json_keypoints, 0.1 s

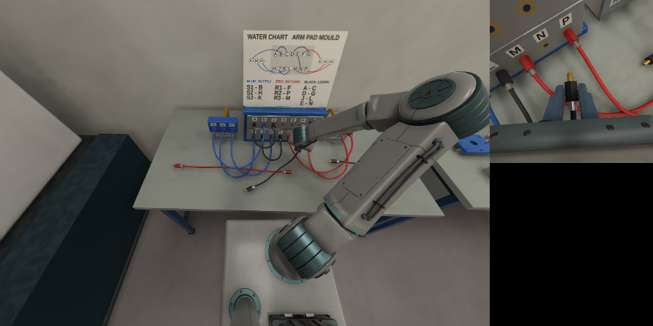R 544 -137 902, 49 -30 -82, -51 -86 1, 19. Base. Head 0 55. Camera -4 149 1535, 57 0 -82, 0 -100 0
{"arm": {"points": [484.9, -100.8, 1000.3, 553.6, -119.8, 901.9, 533.5, -153.5, 902.2]}, "base": [0.0, 0.0, 0.000], "head": [-0.001, 0.961]}

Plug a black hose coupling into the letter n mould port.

{"arm": {"points": [497.6, -116.4, 994.5, 564.9, -132.5, 896.0, 557.4, -151.0, 895.9]}, "base": [-0.2, 0.0, -0.001], "head": [-0.001, 0.960]}
